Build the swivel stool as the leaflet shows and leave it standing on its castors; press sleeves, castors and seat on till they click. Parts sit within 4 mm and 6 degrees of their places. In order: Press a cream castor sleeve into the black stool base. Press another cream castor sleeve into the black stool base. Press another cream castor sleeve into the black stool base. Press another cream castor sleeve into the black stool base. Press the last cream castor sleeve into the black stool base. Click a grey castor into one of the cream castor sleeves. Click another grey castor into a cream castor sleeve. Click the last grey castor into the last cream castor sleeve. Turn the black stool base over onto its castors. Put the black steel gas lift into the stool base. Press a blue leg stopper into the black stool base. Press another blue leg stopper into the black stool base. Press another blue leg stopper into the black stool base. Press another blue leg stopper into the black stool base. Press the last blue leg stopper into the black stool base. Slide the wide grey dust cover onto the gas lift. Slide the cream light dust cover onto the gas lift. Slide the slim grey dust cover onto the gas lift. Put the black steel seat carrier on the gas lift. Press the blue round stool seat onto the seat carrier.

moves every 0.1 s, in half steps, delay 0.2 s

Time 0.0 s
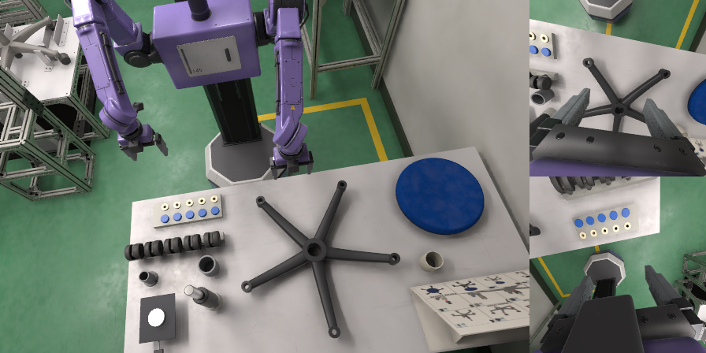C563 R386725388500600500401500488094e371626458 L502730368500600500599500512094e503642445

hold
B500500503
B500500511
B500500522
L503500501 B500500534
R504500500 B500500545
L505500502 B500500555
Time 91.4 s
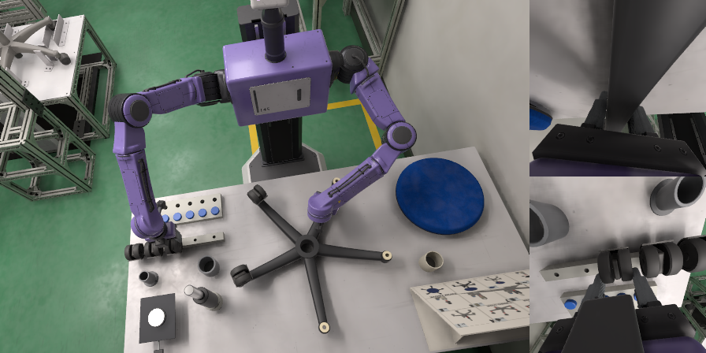C563 R391784333499600504401500484050e393672393 L538798373527583549412501547036e588730395

R500500500500500500490
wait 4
R500480500 L476500511500486500500
R502458499 L454500519500472500500
R508432504 L431500527500460500500
R517416513 L424498526500456500500e481510494
R538410529500496500500 L420498521500456500500
R558412547500490500500 L419500517501456502500
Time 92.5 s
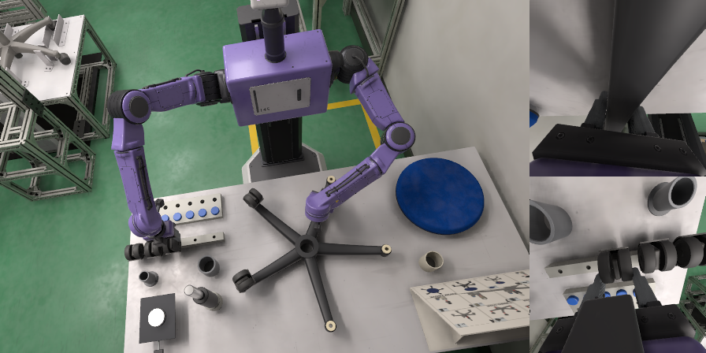C563 R391777333499600504401500484050e394667396 L530798376519583552406501534036e586731394

R581434564500480500500 L408500510501450502500
R596458576500472500500e520446559 L400500505501446502500e469516492
R607480582499466498500 L390498496500440500500e463518492
R610490583499464498500 L384500487498438501500e461520493
R611492587499464498500 L383500477498436501500e456516491
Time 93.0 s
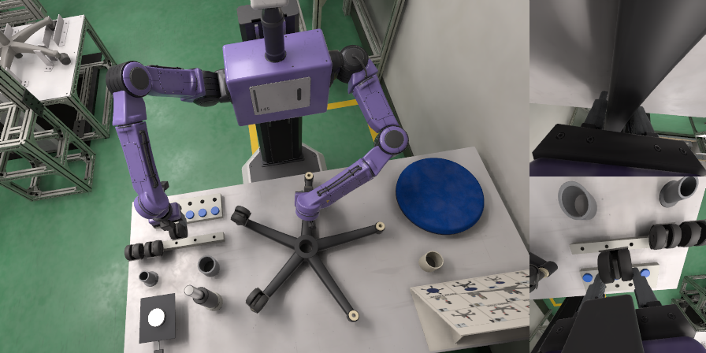C563 R403763342499600503403500475050e397656406 L514798379503583556400501504036e581732393

R613492586499464498500 L383500466498436501500e452516492
R613492586499462498500 L390498457498438501500
R612492584499462498500 L398498450498442501500
R614492584499464498500 L416500450498448501500
R614494579499466498500e523486515 L431500453498456501500
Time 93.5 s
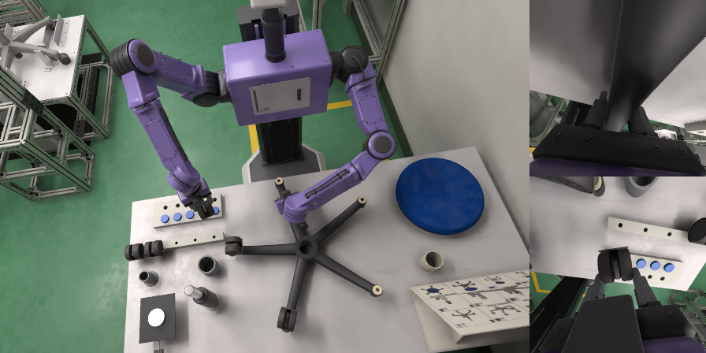C563 R425761359499600501413500452050e403648415 L491798374478583552408501461036e572736391

R617496563499472498500 L448500457498464501500
R615500541499478498500 L459500464498470501500
R611502517501486497500 L473500474500478500500
R607504501
R592504494501496497500
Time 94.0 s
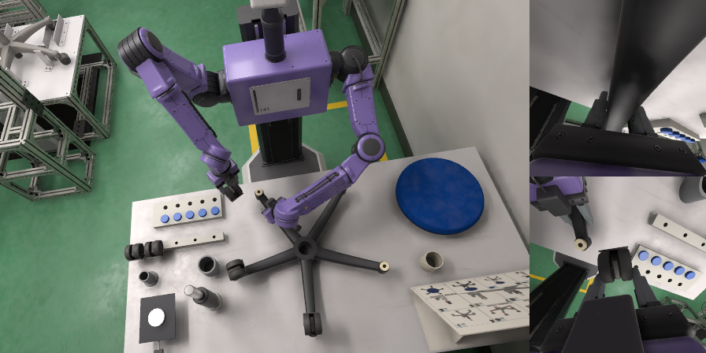C563 R448760374499600500425499433050e410644417 L476798366464583543424500435036e564736389

R571504491
R544504492
R522502496
hold
hold
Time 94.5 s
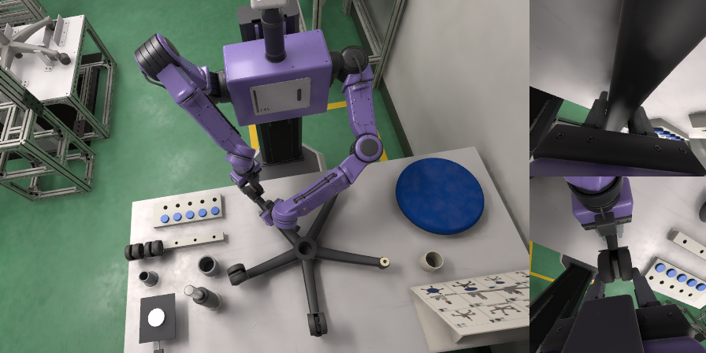C563 R465761373499600501428500431050e422645410 L474798364463583541427501432036e562736389

hold
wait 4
R503502501
R505506502
R506510504499500498500
R506512504
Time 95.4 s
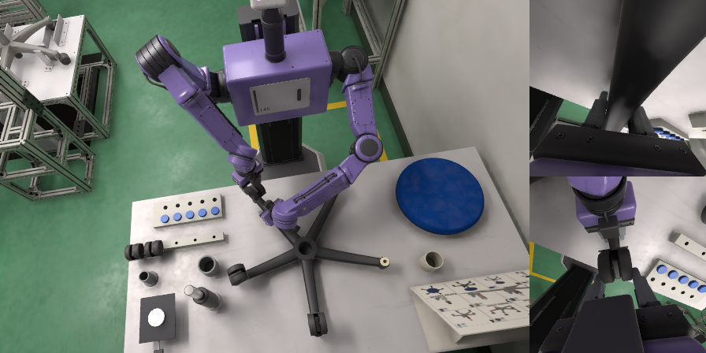C563 R466761373500600500428500431050e422645409 L474798364463583541427501432036e562736389

R503512503
R503512501
R500514500498500501500
R500514500
R500514500
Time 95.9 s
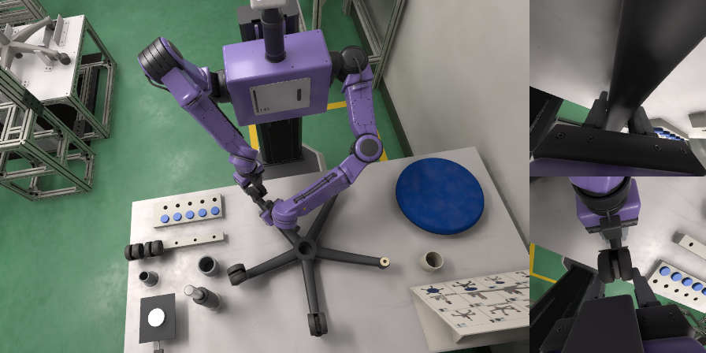C563 R467764373501600500428501431050e424645408 L474798364463583541427501432036e562736389

R502514499
R502514499
R502514499
R500514500
R500514500
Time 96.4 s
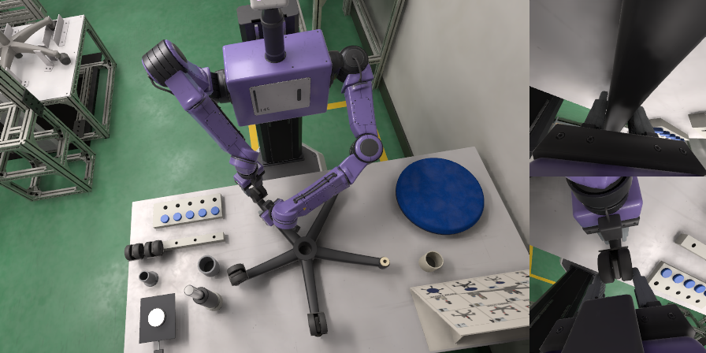C563 R467767373500600500428500431050e426646406 L474798364463583541427501432036e562736389

R500514500
R503514501 L502496499
R502512499 L502490499
R500510500 L502486499
R499512503e501506487 L501480497
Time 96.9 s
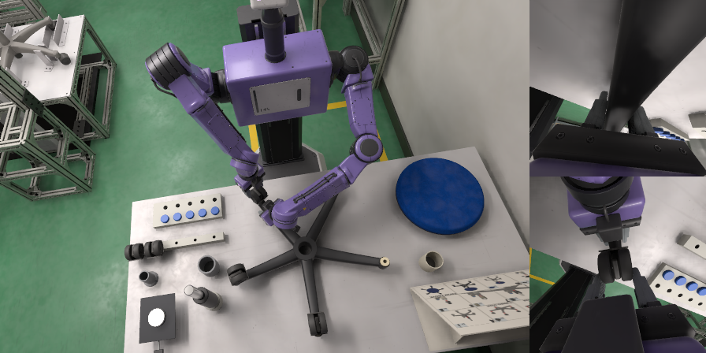C563 R467770373500600500428500431050e428647404 L474798364463583541427500432036e562736389

Re502506489 L501478497e509498501
hold
hold
hold
L497480499
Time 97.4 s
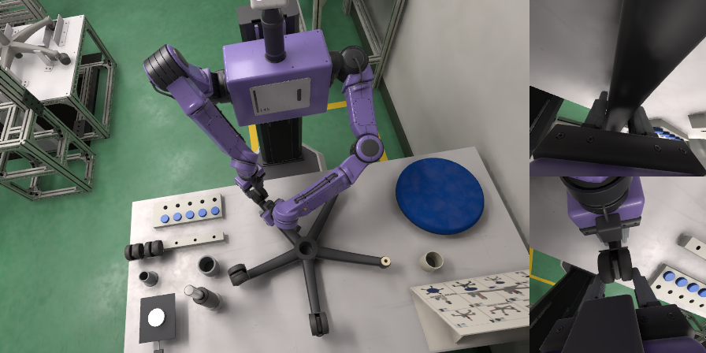C563 R467770373502600499428501431050e427647404 L475798364463583541427501432036e563736389

R497506503 L497484499
R497500503 L497490499
L497494499
L499498498
hold
L501500497498500501528
hold
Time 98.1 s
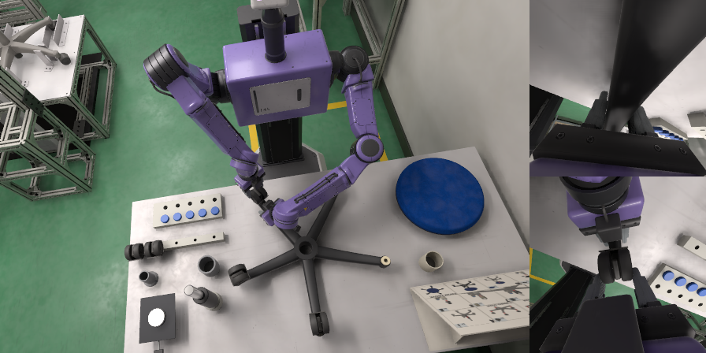C563 R467770373501600499428500431050e427647404 L475797364462583541427501431036e563736389

L502500499
hold
L503500501
R500498500 L510482492
L521462482
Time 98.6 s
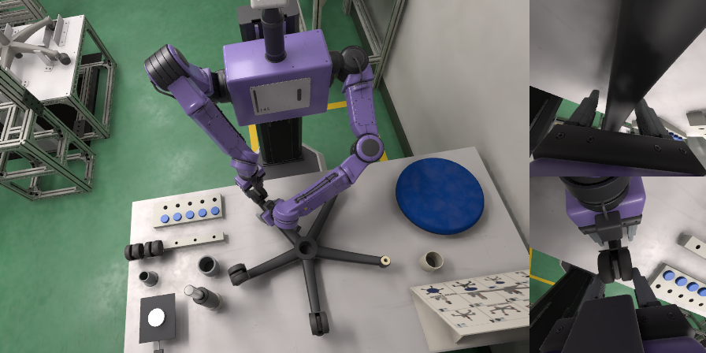C563 R467770373501600500428500431050e427647404 L475797364461583541427500431064e563736389

L533436469
L544422464500504500500
L559416470500520500500e519458489
L572418482500540500500e514460491
L582430497500558500500
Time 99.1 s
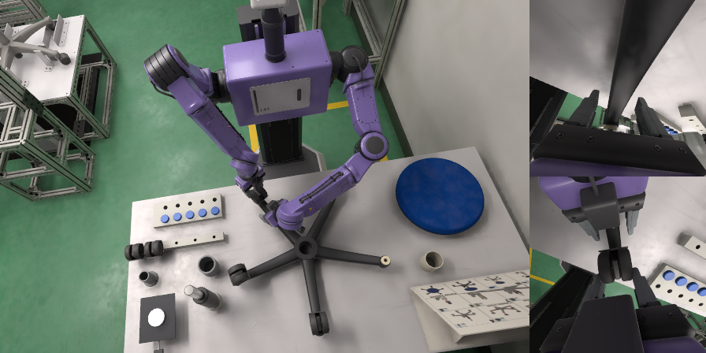C563 R467770373501600500428500431050e427647404 L479789360462583540427500431064e566731388

L590442507500568500500
L600462512502574499500
L611478512502576499500e519474499
L620492513502576499500e527484503
L624500512500576500500e537488508
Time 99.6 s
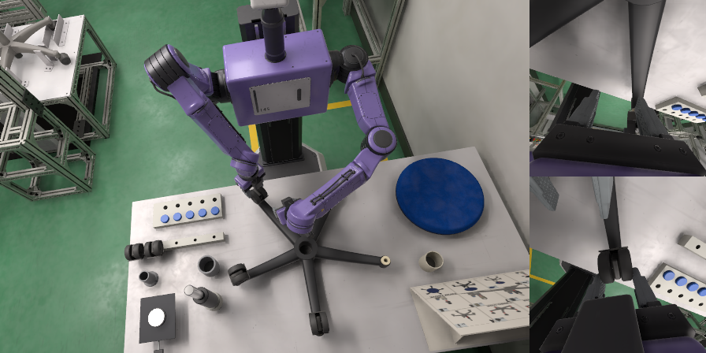C563 R467770373501600500428500431050e427647403 L496775358478583551408499462064e570723387

L621512511500576500500e535496508
L612524510499576498500e531494508
L599536508501574497500e524492506
L585544505501568497500e519492506
L565540504502556499500e511496502
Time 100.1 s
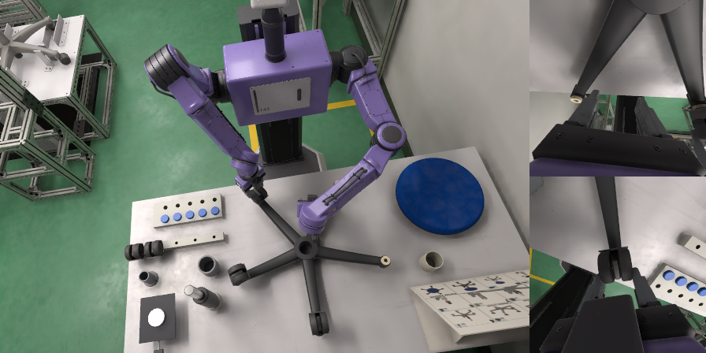C563 R467770373501600500428500431050e427647403 L520775361507584555401499514064e577721388

L548532502502540499500e510498503
L526518501500524500500e504498500
L513508501
L504502500
hold
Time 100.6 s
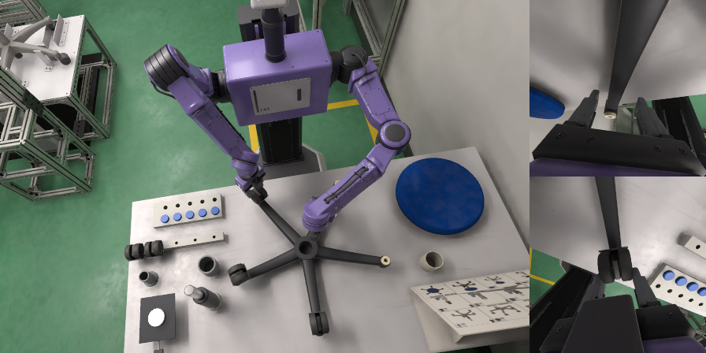C563 R467770373501600500428500431050e427647404 L533783361527583549413499549064e580720389

hold
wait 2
L507520514499500498494
L515540529
L524560542
L525566546500498500500
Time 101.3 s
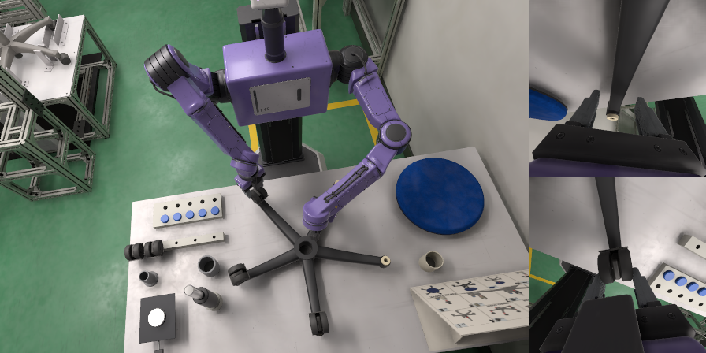C563 R467770373501600500428500431050e427647403 L534784362528583548414500550058e580720389

L523562540
L518550532e520538520
L511532519e511526513
Le505516507
hold
